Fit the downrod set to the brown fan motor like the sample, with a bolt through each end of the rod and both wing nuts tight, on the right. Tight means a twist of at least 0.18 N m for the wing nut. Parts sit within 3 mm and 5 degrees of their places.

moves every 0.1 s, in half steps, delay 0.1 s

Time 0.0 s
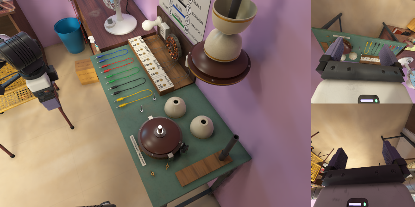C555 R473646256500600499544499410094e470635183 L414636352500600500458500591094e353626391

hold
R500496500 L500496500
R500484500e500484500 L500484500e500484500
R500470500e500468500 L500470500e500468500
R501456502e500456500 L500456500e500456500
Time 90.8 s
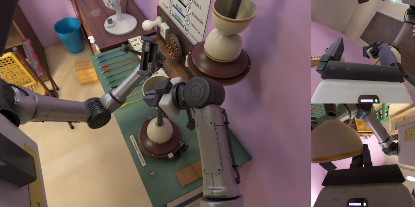C555 R491626339425557533461501408005e527627247 L489615372487429431485571431094e435685365

R502500499499500498500
R502500499
R500500500
hold
hold
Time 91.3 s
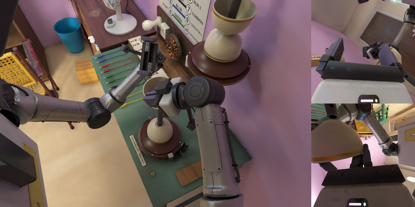C555 R492626339425558532461501408005e527627247 L489615372487429431485571431094e435685365

hold
R500508500
R500516500501500502500
R500520500
R500520500
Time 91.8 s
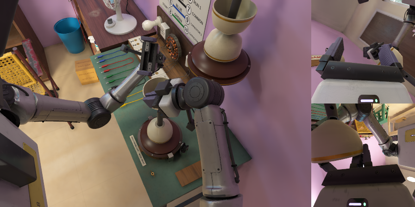C555 R492628339425558532461501408005e527628247 L489615372487429431485571431094e435685365

R500518500
R500516500
R500514500
R500512500
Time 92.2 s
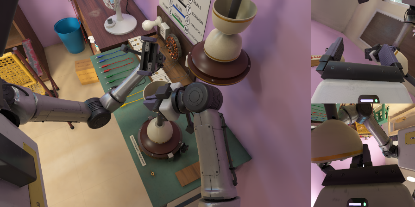C555 R492631339425558532461501408005e527630247 L489615372487429431485571431094e435685365

hold
R500502500
hold
hold
R500526500e500508493
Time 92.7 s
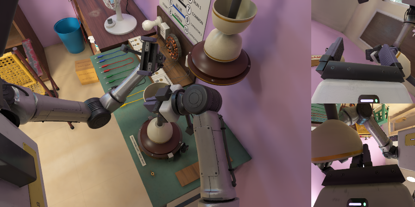C555 R492633339425558532461501408005e526631246 L489615372487429431485571431094e435685365

R500554500
R499570498
R499568498
R499570498
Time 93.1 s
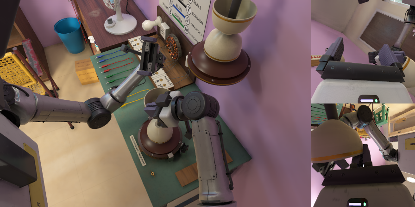C555 R492642339425558532461501408005e526636245 L489615372487429431485571431094e435685365

R500570500
R500564500
R500554500
R500540500
